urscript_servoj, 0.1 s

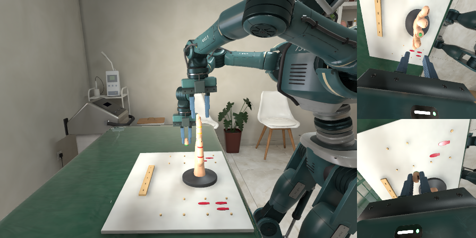R joints 100 25 -126 88 -78 60 -35, 494 -142 121, -1 0 -100, -100 -1 1, 17. L joints 113 23 -109 97 112 -80 -20, 442 66 286, -3 1 -100, -100 -3 3, 35. Torso joints 430. Base. Camera 478 810 452, 5 -97 -24, -100 -4 -4
servoj([1.7453, 0.4450, -2.1937, 1.5330, -1.3548, 1.0401, -0.6050]) # right
rq_move(215) # right
servoj([1.9685, 0.4007, -1.9021, 1.6901, 1.9504, -1.3880, -0.3508]) # left
rq_move(174) # left
set_torso([0.430])
set_base([0.000, 0.000, 0.0000])

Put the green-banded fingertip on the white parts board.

servoj([1.6380, 0.4503, -2.1852, 1.4645, -1.4219, 0.9979, -0.6315]) # right
rq_move(232) # right
servoj([1.9645, 0.3476, -1.8879, 1.6802, 1.9249, -1.3621, -0.3008]) # left
set_torso([0.429])
